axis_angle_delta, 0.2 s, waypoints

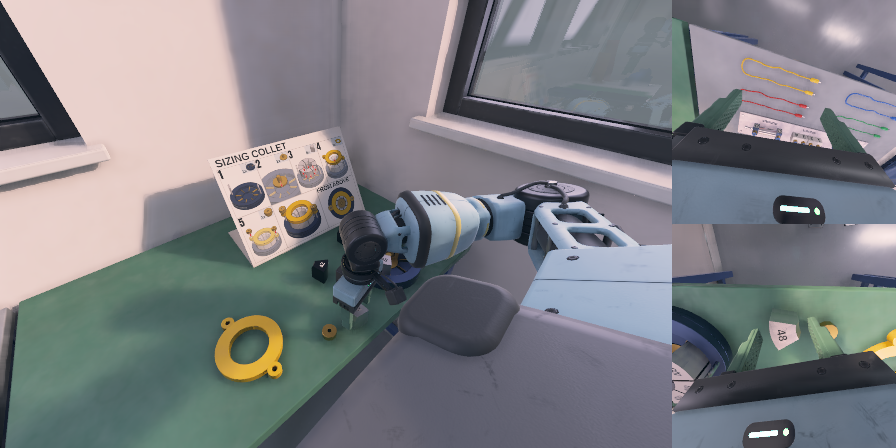R 363 -328 44, 0 0 -100, -18 98 0, 64. L 408 581 306, 0 0 -100, 0 100 0, 110. Base. Head -45 38. Camera 159 -61 540, 56 -56 -62, -71 -71 0

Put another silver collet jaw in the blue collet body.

right position: 0.0 0.0 -0.4; rotation: -0.08 -0.99 0.12 0.1
left position: 0.0 0.0 0.0
base: 0.0 0.0 0.0
